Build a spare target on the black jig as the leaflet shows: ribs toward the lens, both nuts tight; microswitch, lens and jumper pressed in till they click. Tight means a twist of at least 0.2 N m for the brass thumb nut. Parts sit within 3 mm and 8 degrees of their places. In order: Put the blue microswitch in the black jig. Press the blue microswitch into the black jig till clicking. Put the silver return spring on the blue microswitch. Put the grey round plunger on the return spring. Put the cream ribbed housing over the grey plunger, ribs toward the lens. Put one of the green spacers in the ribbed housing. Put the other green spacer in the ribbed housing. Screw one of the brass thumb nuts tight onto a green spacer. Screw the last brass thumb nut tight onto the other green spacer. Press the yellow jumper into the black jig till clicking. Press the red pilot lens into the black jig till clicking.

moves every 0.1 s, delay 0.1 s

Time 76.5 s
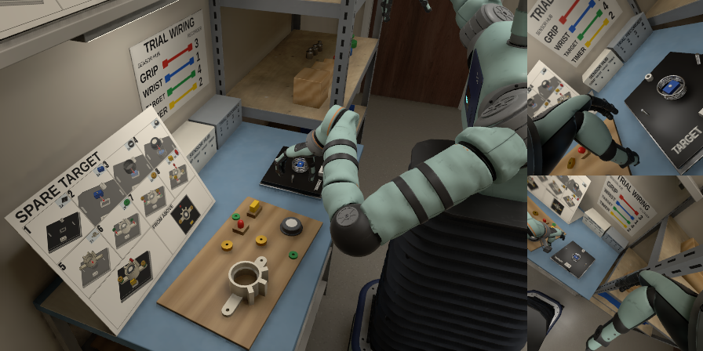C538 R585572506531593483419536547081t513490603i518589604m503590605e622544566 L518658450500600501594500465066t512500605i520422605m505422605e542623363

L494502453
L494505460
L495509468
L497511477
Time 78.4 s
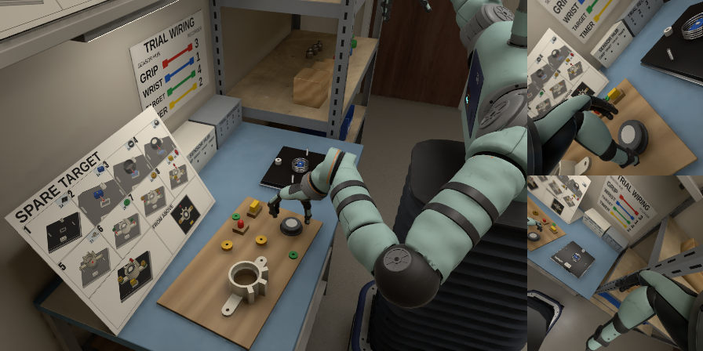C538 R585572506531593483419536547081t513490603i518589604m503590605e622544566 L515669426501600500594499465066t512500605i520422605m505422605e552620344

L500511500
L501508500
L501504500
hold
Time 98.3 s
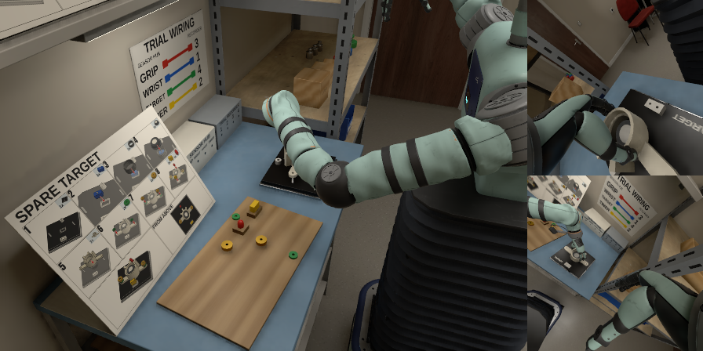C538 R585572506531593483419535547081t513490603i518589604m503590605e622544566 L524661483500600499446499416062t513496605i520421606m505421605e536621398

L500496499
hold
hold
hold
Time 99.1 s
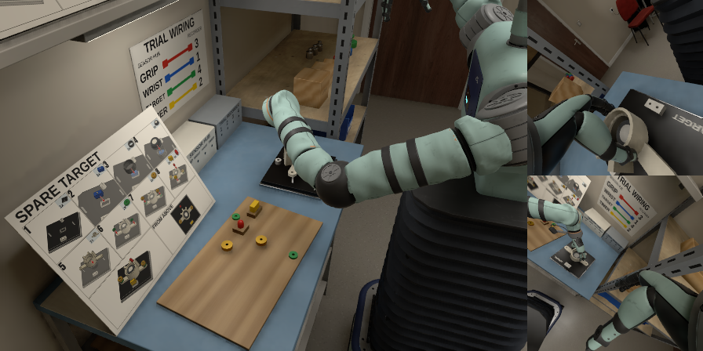C538 R585572506531593483419535547081t513490603i518589604m503590605e622544566 L524660483500600499446499416062t513496605i520421606m505421605e536621398

L501499498500499500500
L502499498501499500500
L502499498502499500500
L501499498
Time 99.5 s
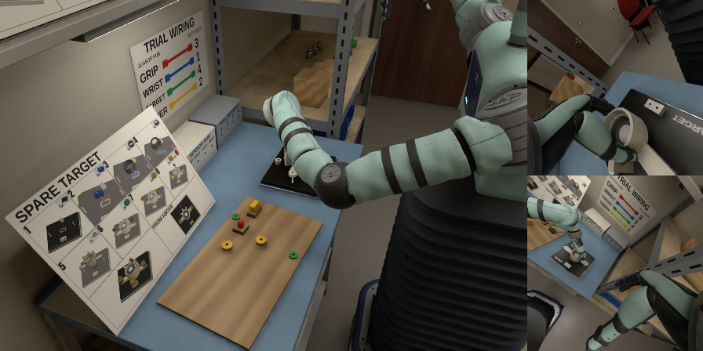C538 R585572506531593483419536547081t513490603i518589604m503590605e622544566 L525660483500600499447500415062t513496605i520421606m505421605e536621398

L500499498502500500500
L500500499
L501501499501500500500
L501502498501500499500
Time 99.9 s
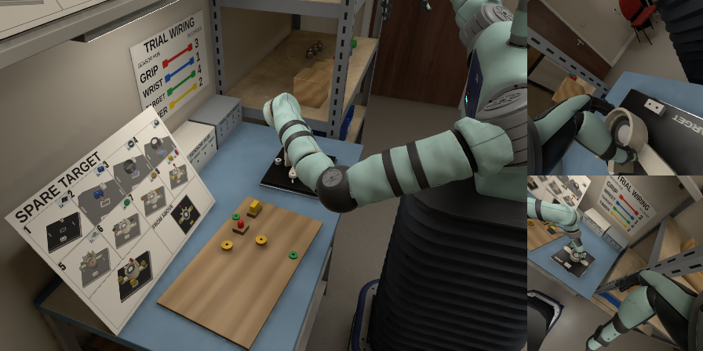C538 R585572506531593483419536547081t513490603i518589604m503590605e622544566 L524661483500600502447502415062t513496605i520421606m505421605e536622396

L500503498
L500503499501500500500
L501503499
L501503499
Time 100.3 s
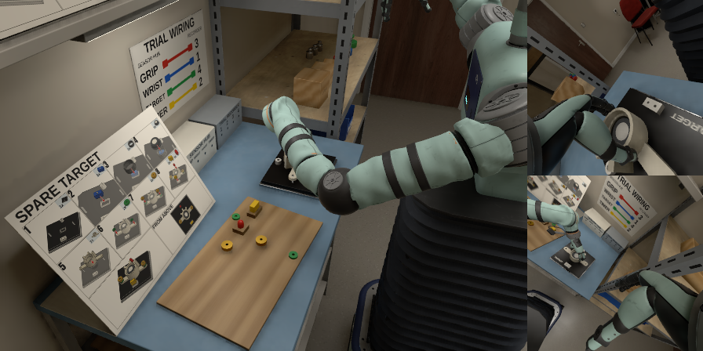C538 R585572506531593483419536547081t513490603i518589604m503590605e622544566 L524663482501600503447503415062t513496605i520421606m505421605e537624396

L501504499
L501503499
L500502499
L500501499
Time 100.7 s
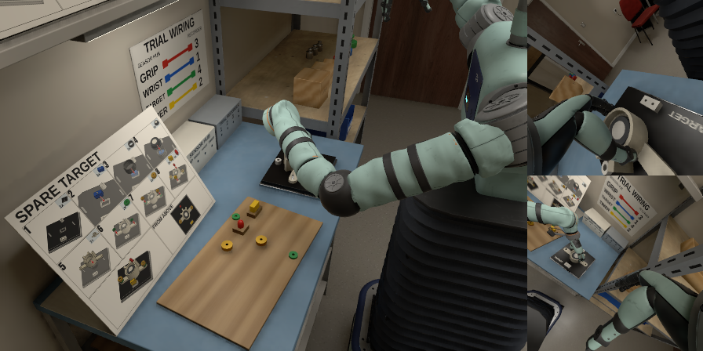C538 R585572506531593483419536547081t513490603i518589604m503590605e622544566 L524665482501600503447503415062t513496605i520421606m505421605e538625396

L501501499
hold
L501499499
L501500499
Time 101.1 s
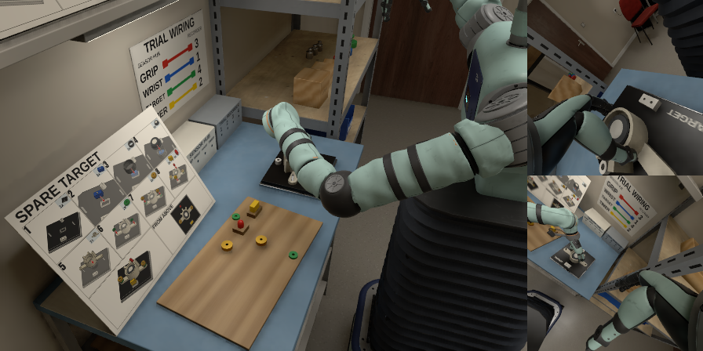C538 R585572506531593483419536547081t513490603i518589604m503590605e622544566 L524666482501600503447503415062t513496605i520421606m505421605e538625396

hold
L501500499
L501501500
hold
L501498499
hold
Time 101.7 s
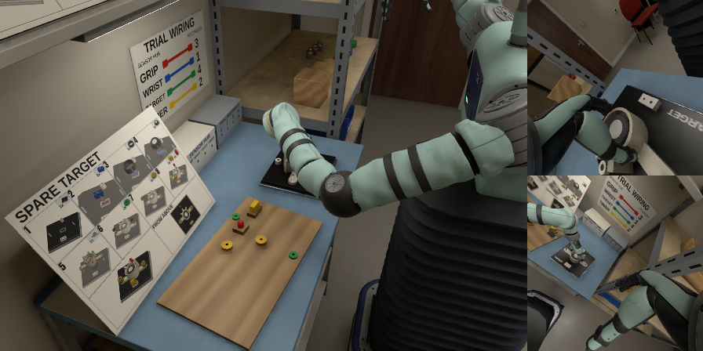C538 R585572506531593483419535547081t513490603i518589604m503590605e622544566 L524666482501600503447503415062t513496605i520422606m505421605e538625397

hold
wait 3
L500500499t501488500i499506501m500506501
Lt500497500i500501500m500501500
Lt500501500i500499500m500499500
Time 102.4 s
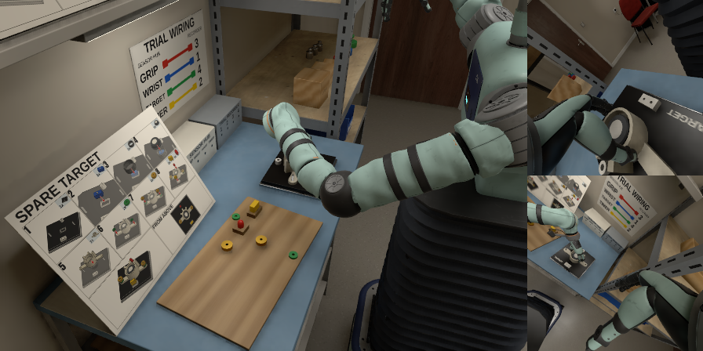C538 R585572506531593483419535547081t513490603i518589604m503590605e622544566 L524666482501600503447503415064t513497605i520421606m505420605e538625396

L501499499t500502500i500499500m500499500
L501496499t500502500i500498500m500498500
L500493499t500502500i500498500m500498500
L501488500t500506500i500496500m500496500
L501485497t500506500m500497500
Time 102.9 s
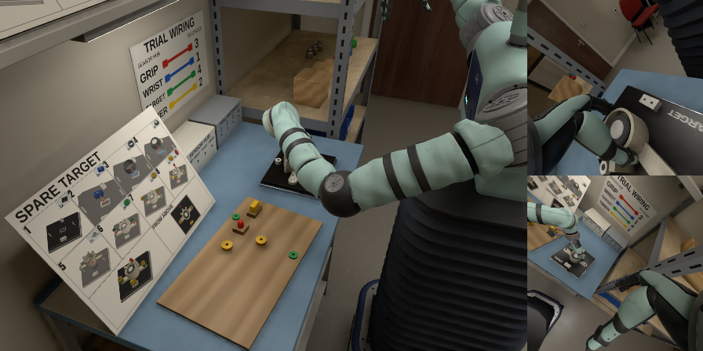C538 R585572506531593483419536547081t513490603i518589604m503590605e622544566 L524665482501600503447503415069t513500605i520418606m505418605e537624396

L499484481t500505500
L496484464
L495488452499500500500
L494492446
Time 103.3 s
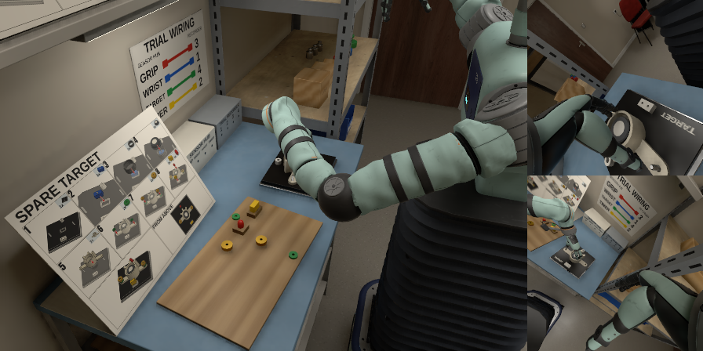C538 R585572507531593483419536547081t513490603i518589604m503590605e622544566 L523658472500600503447503415078t512506605i520415606m505415605e536622383

L493497444
L493500445499500499500
L494501446498500499500
L493501445
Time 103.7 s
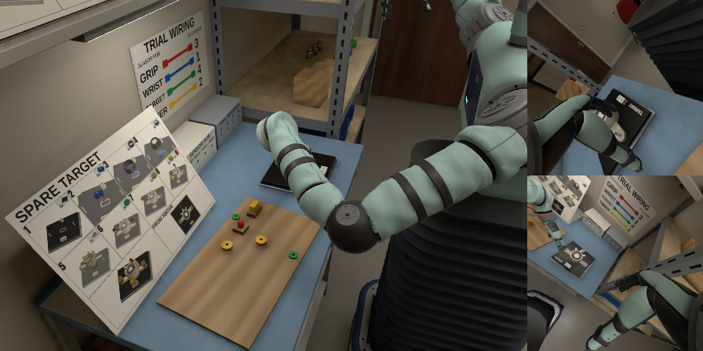C538 R585572506531593483419536547081t513490603i518589604m503590605e622544566 L520658449500600503448502415078t512506605i520415606m505415605e540620363

L493501444
L493502444499499500500
L493505445498499500500
L494508448
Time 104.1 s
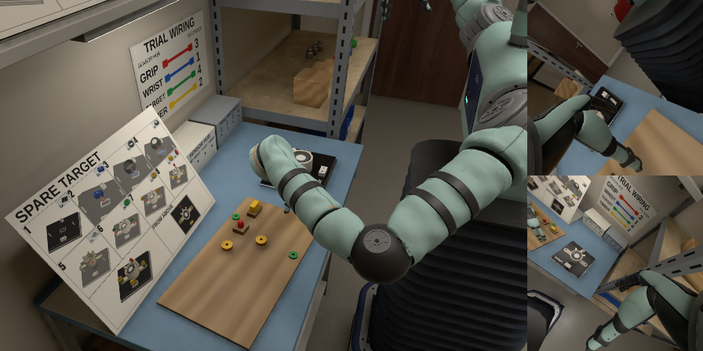C538 R585572506531593483419536547081t513490603i518589604m503590605e622544566 L517659424500600501449501414078t512506605i520415606m505415605e548616346

L495508455
L496508462
L497509471
L498509480499500500500
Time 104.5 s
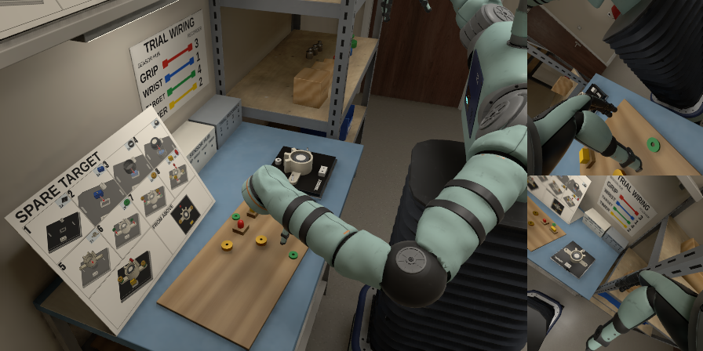C538 R585572506531593483419536547081t513490603i518589604m503590605e622544566 L515663406500600501449501414078t512506605i520415606m505415605e554613338

L499505490
hold
hold
hold
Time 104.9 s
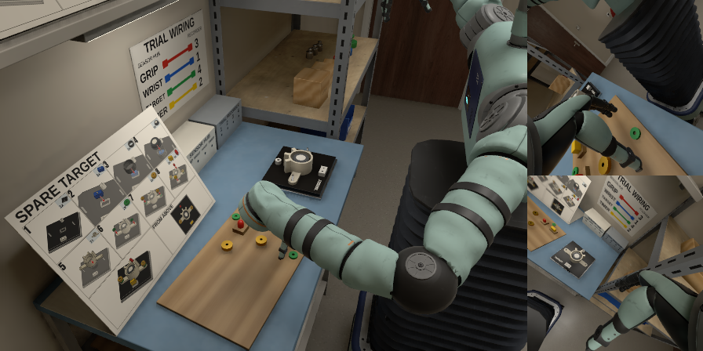C538 R585572506531593483419536547081t513490603i518589604m503590605e622544566 L515665402500600500449500414078t512506605i520415606m505415605e555614337

hold
hold
L502499501
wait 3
Li499500500m500501500
Lt500501500i497499500m499512499
Lt500503499i495497499m499535487
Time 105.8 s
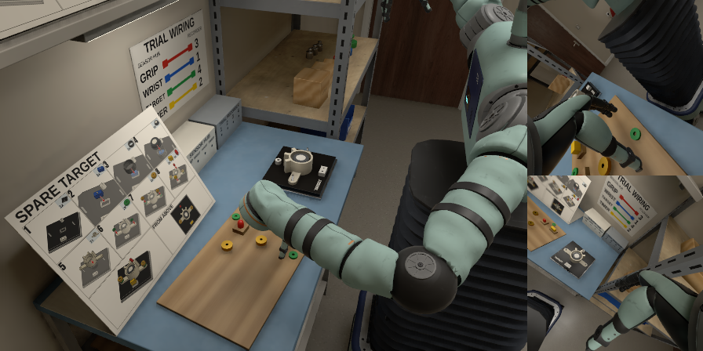C538 R585572506531593483419536547081t513490603i518589604m503590605e622544566 L515665402500600500449500414078t512506605i520415606m505416605e555614337

Lt500504499i494496499m499545467
Lt500504499i495497499m500535461
Lm501516469
Lm501504485
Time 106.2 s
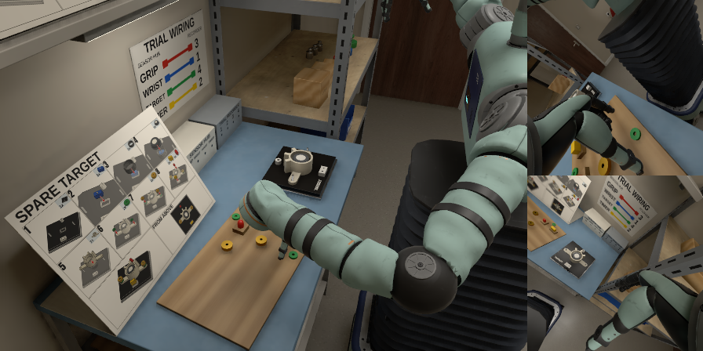C538 R585572506531593483419536547081t513490603i518589604m503590605e622544566 L515665402500600500449500414060t512509604i514412605m504460578e555614337

hold
hold
L502502501t501495501i500509499e501506503
L503507501t501491500i500515492
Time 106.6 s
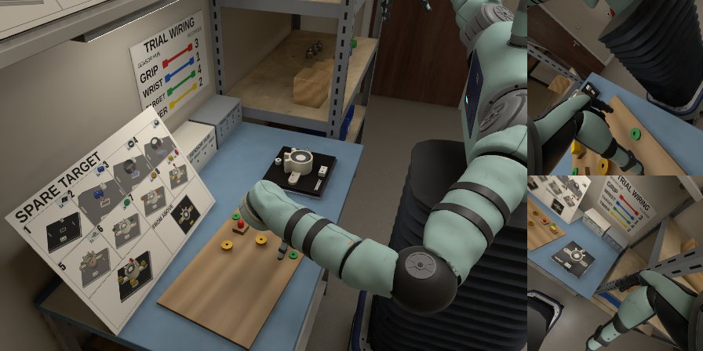C538 R585572506531593483419536547081t513490603i518589604m503590605e622544566 L515666402500600500449500414060t512510603i513411604m505464563e555615338

L503509501t501488495i500516489
L502509501t500487488i500512488
L502508501t499488487i500510493
L502508501t500489490i500506497
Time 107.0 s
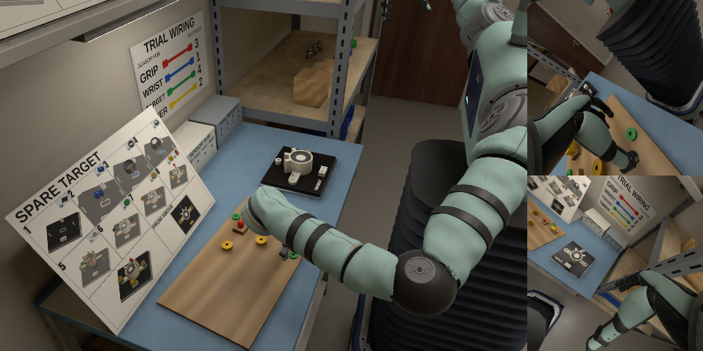C538 R585572506531593483419536547081t513490603i518589604m503590605e622544566 L516670403501600500449500414035t513495597i513431593m505464563e556617339

L502509500t500490495
L502509500t500499500
L501508501499500500500t500497500i501506499m500500498
L501507501t500498500i500502500m500500499
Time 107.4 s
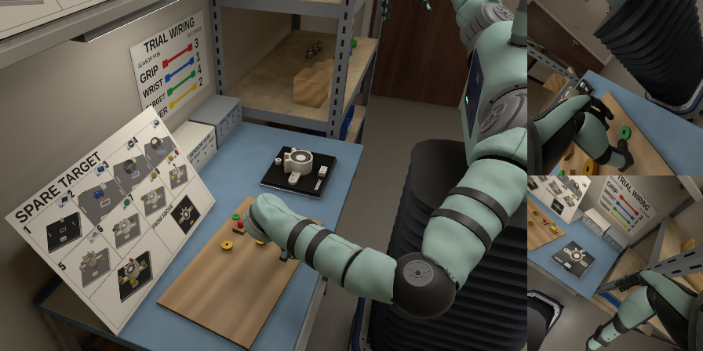C538 R585572506531593483419536547081t513490603i518589604m503590605e622544566 L516675403501600500449500414024t513487591i513435591m505464563e556620340

L501507500t500496498i500504499
L501507500t500499499i500499500m500500501
L501504500i500502500
Lt501496500i501505499m500500498
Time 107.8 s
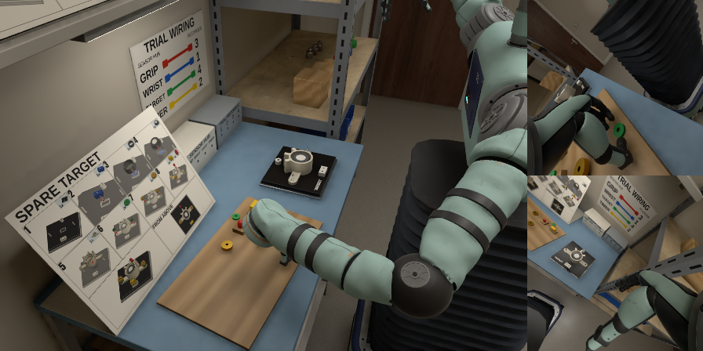C538 R585572506531593483419536547081t513490603i518589604m503590605e622544566 L516678403501600499449500414020t513484590i514439591m505464562e557622341

Lt501499501i500499501m500499500
Lm500500501
Lt500499500i500501501m500500501
Lt500496500i500505501
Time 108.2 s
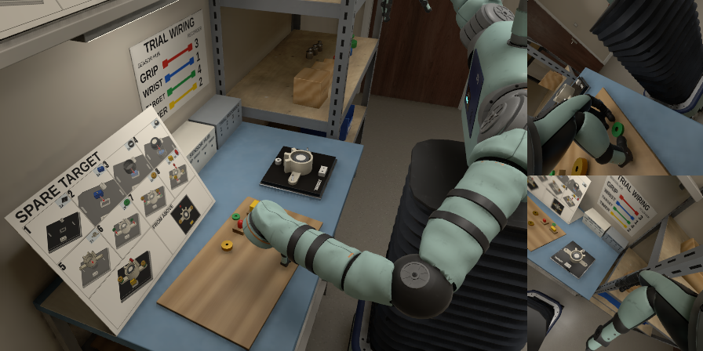C538 R585572506531593483419535547081t513490603i518589604m503590605e622544566 L516678403501600499449499414019t514483591i514439591m505463562e557622341

Lt500495500i500505500
Lt500495500i500505500
Li501505500
Li501505500
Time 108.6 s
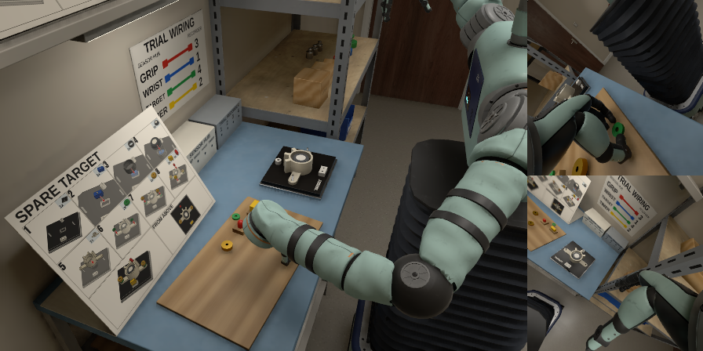C538 R585572506531593483419536547081t513490603i518589604m503590605e622544566 L516678403501600499449499414011t514478591i514445592m505463562e557622341

Lt501498500i501505500
Lt500501499i500501499
Lt500498498i500502498m500500498
L501500500i500502498m500500497
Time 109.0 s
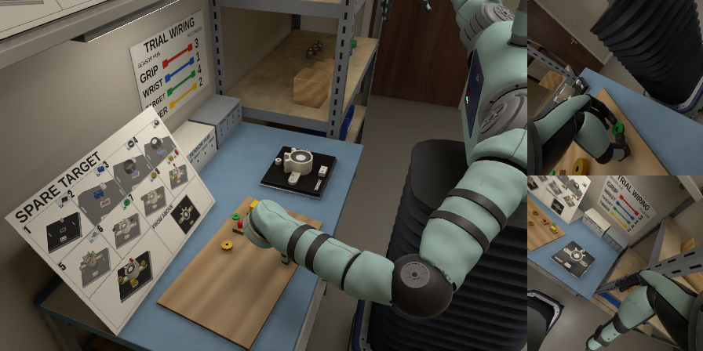C538 R585572506531593483419536547081t513490603i518589604m503590605e622544566 L516678403501600499449499414009t514477591i515448592m505463562e557622341

Lt500496499i500504499
Lm500500497
L501500500m500500497
L501500500
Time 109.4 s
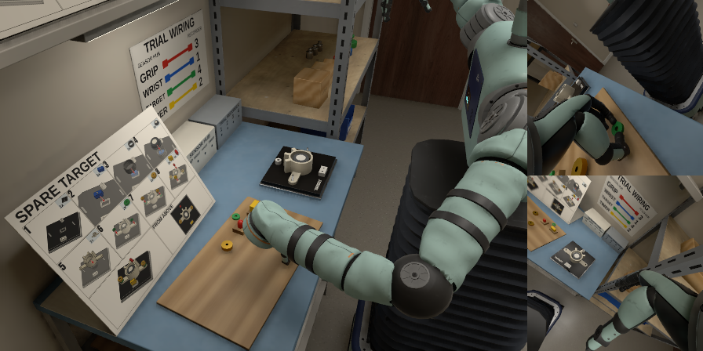C538 R585572506531593483419535547081t513490603i518589604m503590605e622544566 L516678403501600499449499414008t514476590i515448591m505463559e557622341

Lm500500497
hold
hold
L501495500
L500490501500499500500
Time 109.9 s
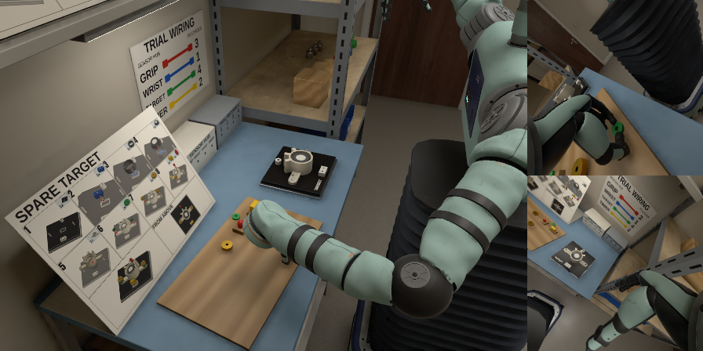C538 R585572506531593483419536547081t513490603i518589604m503590605e622544566 L516678403501600499449499414008t514476591i515448592m505463555e557621341

L500481506500495500500
L501473512500490500500
L501471516500486500500
L501474518501484500500
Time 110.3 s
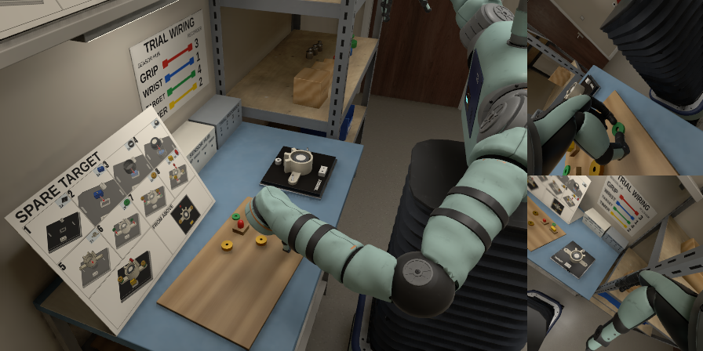C538 R585572506531593483419536547081t513490603i518589604m503590605e622544566 L516668408501600499461499408007t514476591i515448592m505463555e556617339

L502478522501483500500
L502483527501482500500
L501487530500482500500
L501490531500483500500
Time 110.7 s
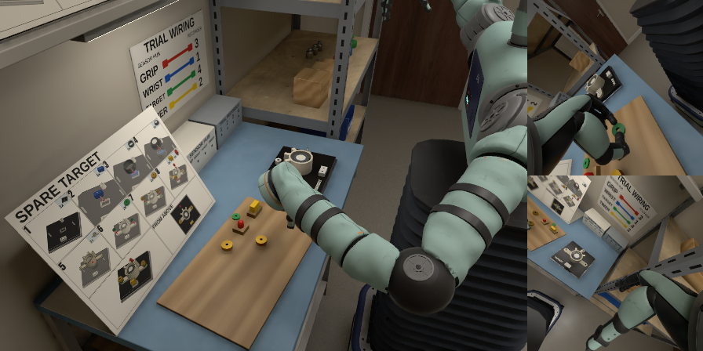C538 R585572506531593483419536547081t513490603i518589604m503590605e622544566 L516662417501600499484499401007t514476591i515448592m505463555e555616339

L502493531501483500500
L503494531501483500500
L502495531501483501500
L502498530500482501500
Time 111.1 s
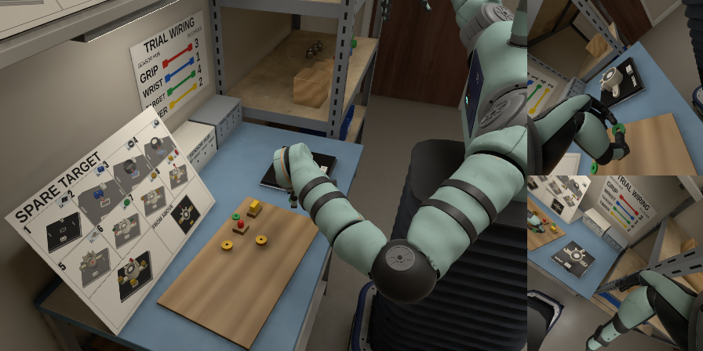C538 R585572506531593483419536547081t513490603i518589604m503590605e622544566 L516659433501600500513500401007t514476591i515448592m505463555e550618345

L502499531500482500500e492514523
L502499533501482500500
L502500533500483501500
L501501532500483501500
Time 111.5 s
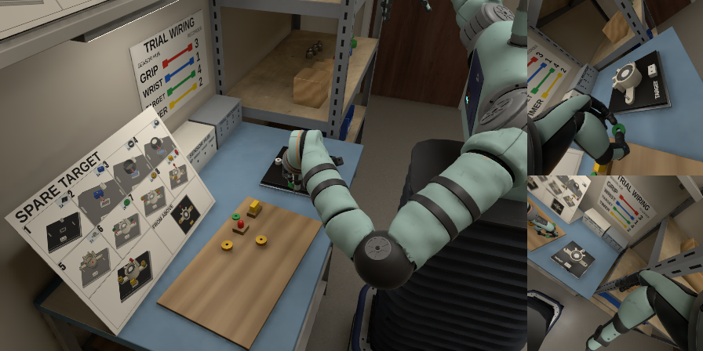C538 R585572506531593483419535547081t513490603i518589604m503590605e622544566 L516659448501600500539499408007t514476591i515448592m505463555e546623357

L502503532500482500500
L502504531500483501500
L501506529500487501500
L501509526500491500500t501496499i501505498m500499499
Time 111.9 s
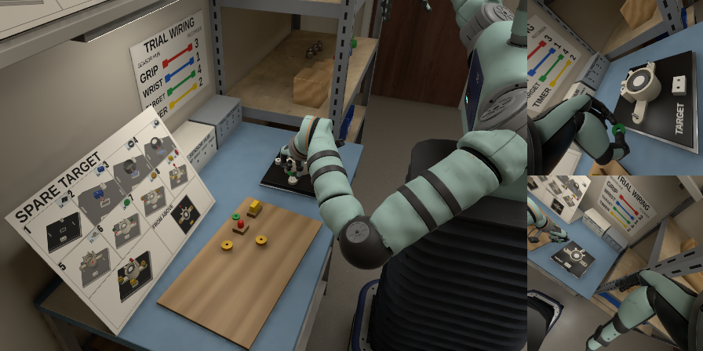C538 R585572506531593483419535547081t513490603i518589604m503590605e622544566 L516661460501600500558500419007t514476591i515448592m505463555e544628367

L501511520500495500500
L501510514
L501506506
L501501501
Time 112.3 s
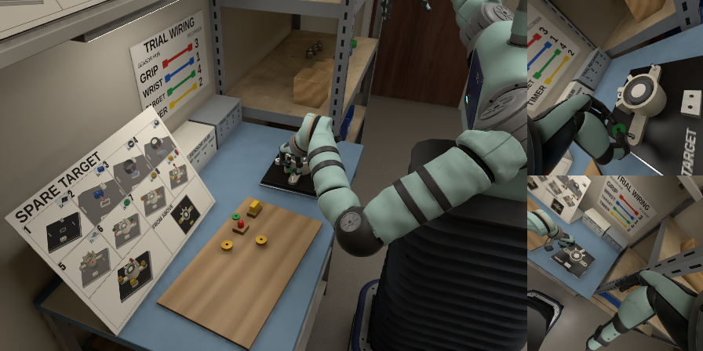C538 R585572506531593483419536547081t513490603i518589604m503590605e622544566 L516666469501600500563499423008t515476591i515449592m505462554e544632378

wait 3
L501499499
L501499498
hold
hold
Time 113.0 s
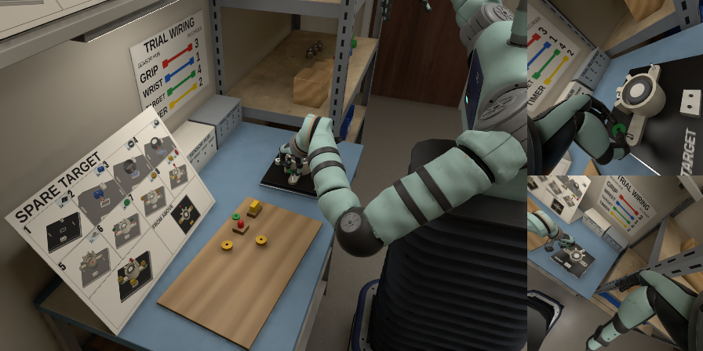C538 R585572506531593483419536547081t513490603i518589604m503590605e622544566 L516666468501600500563499423008t515476591i515449592m505462554e544632378

hold
L501499498502500498500
L501499498505500495500
L501498497507500492500
L501498497507500491500
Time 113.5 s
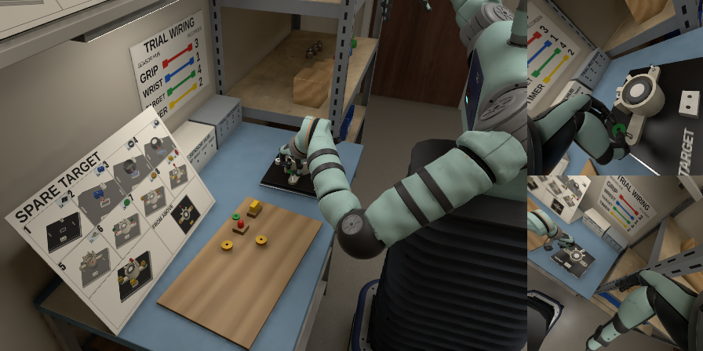C538 R585572506531593483419536547081t513490603i518589604m503590605e622544566 L517666468506600505563500423008t515476591i515449592m505462554e545632375

L502499498507500491500
L501499498508500490500
L501500498508500490500
L501500498508500491500
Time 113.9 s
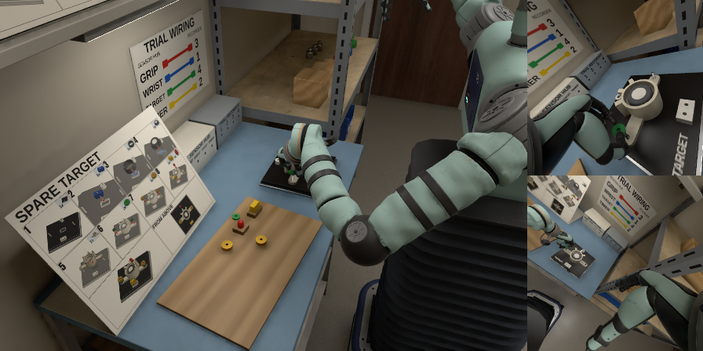C538 R585572506531593483419536547081t513490603i518589604m503590605e622544566 L517666468521596516563499423008t515476591i515449592m505462554e546633372

L501499498506500493500
hold
hold
hold
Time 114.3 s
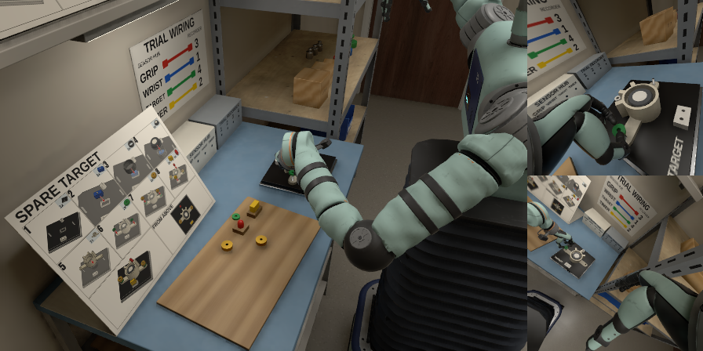C538 R585572506531593483419536547081t513490603i518589604m503590605e622544566 L518666467528593523563499423008t515476591i515449592m505462554e547633371

hold
hold
L501499499503500496500
L501500499505500492500
L500501499506500491500
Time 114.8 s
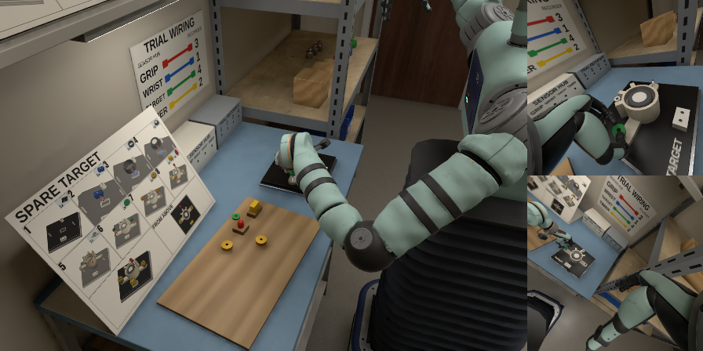C538 R585572506531593483419536547081t513490603i518589604m503590605e622544566 L518666468532591525563499423008t515476591i515449592m505462554e547634371

L501501500506500491500
hold
L501500500501499498500
L501500500500496499500
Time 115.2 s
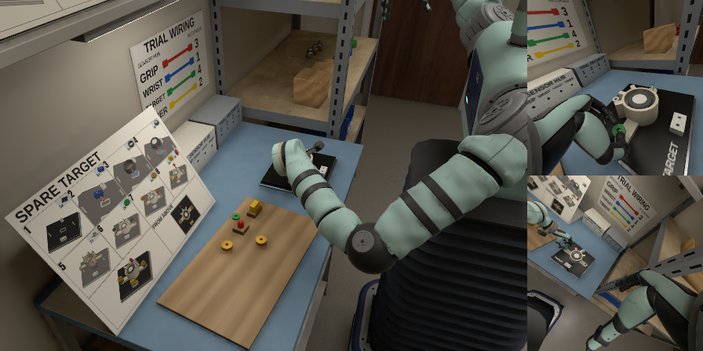C538 R585572506531593483419536547081t513490603i518589604m503590605e622544566 L518667468541586531563498422008t515476591i515449592m505462554e548634370

L501500499500494500500
L501500499500500501500
L501500500500506500500
L501500500500502500500
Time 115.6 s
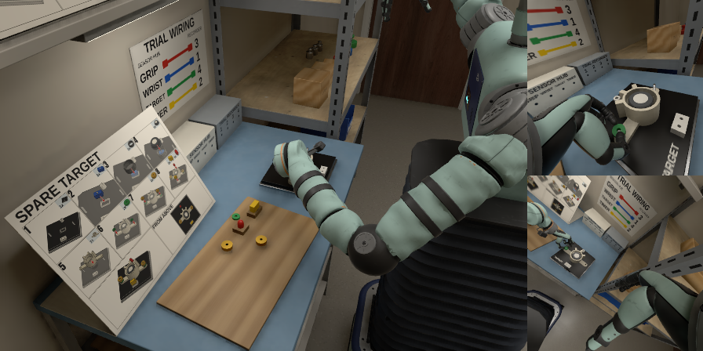C538 R585572506531593483419535547081t513490603i518589604m503590605e622544566 L518668468541586531564497423008t515476591i515449592m505462554e548635371

L501501499500496500500
L500502499500499500500
L500503499501503500500
L501504499501503500500
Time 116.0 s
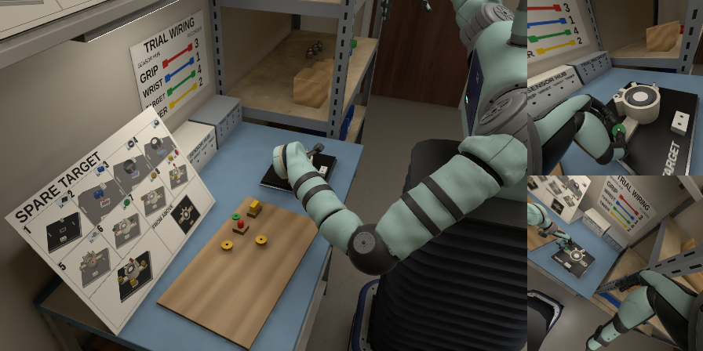C538 R585572506531593483419536547081t513490603i518589604m503590605e622544566 L518669468541585532564498423008t515476591i515449592m505462554e549635371

L501505499
L501504500t500495497
L501502500499500501500
hold
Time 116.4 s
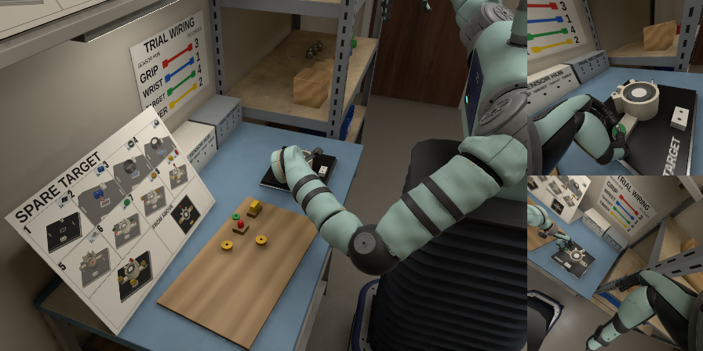C538 R585572506531593483419536547081t513490603i518589604m503590605e622544566 L518671468541586531563498422008t515476591i515449592m505462554e549636371

L501500500500500500500
L501501500
L500501499
hold
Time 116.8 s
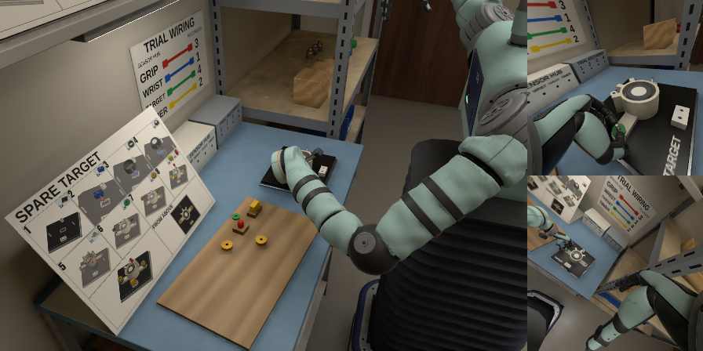C538 R585572506531593483419535547081t513490603i518589604m503590605e622544566 L518672468541586531563498422008t515476591i515448592m505462554e549636371

L501500499
L501501499
hold
L501498500
hold
Lt499496498
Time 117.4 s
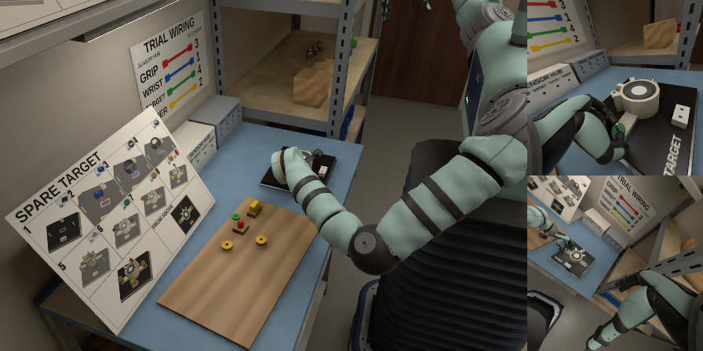C538 R585572506531593483419536547081t513490603i518589604m503590605e622544566 L518672468541586531563498422008t515476591i515448592m505462554e549636371

hold
hold
hold
L500499499t500497499i501504499
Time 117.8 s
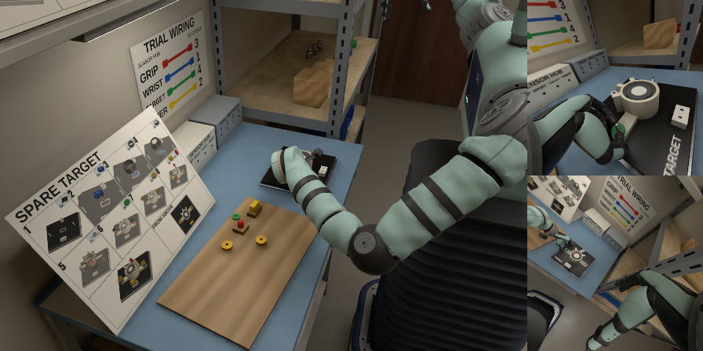C538 R585572506531593483419536547081t513490603i518589604m503590605e622544566 L518672468541586531563498422008t514476591i515448592m505462554e549636371

Lt500499500i500501500
Lt500501500i500499500
L501498499t500502500i500498500
L501496499t500503500i500497500
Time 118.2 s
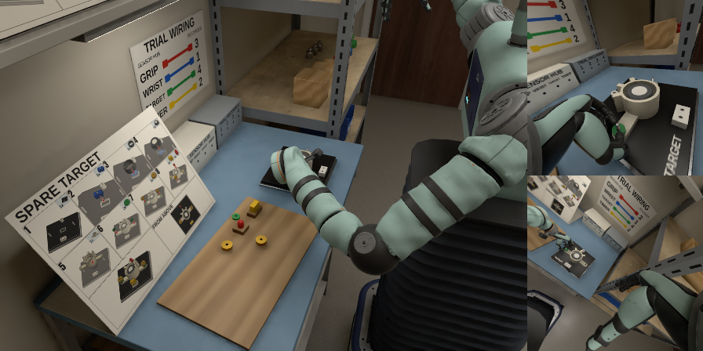C538 R585572506531593483419536547081t513490603i518589604m503590605e622544566 L518672468541586531563498422009t514476591i515448592m505462554e549636371

L501493499t499505500i499494499m500500502
L501489499t499508500i498491499m500501504
L500484498t499505500m500501506
L493477493497498503500i499495500m500501506
